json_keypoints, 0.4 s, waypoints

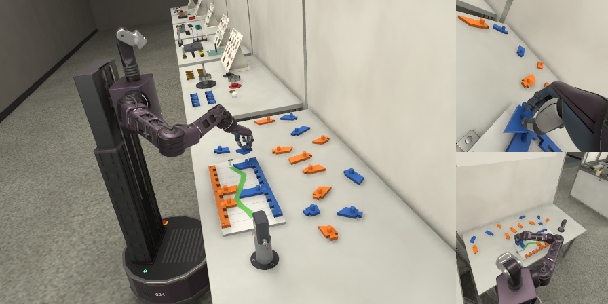R 499 -102 75, 1 1 -100, 93 37 2, 9, tips 13 27 104, 21 49 105, 6 48 106, -8 34 48, -17 32 45. Base. Camera 654 -1420 773, -15 87 -47, 99 10 -13
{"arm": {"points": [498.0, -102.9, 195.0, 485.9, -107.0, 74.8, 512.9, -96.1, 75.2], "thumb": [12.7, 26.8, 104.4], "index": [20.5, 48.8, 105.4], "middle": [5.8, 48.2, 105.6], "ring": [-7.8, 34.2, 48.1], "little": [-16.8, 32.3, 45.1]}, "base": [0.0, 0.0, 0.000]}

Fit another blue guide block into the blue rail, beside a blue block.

{"arm": {"points": [513.2, -178.8, 177.4, 504.9, -180.2, 57.3, 524.5, -175.9, 57.6], "thumb": [13.4, 35.6, 102.2], "index": [19.2, 43.6, 103.8], "middle": [5.4, 43.7, 103.6], "ring": [-8.0, 34.4, 47.6], "little": [-16.8, 32.2, 45.0]}}
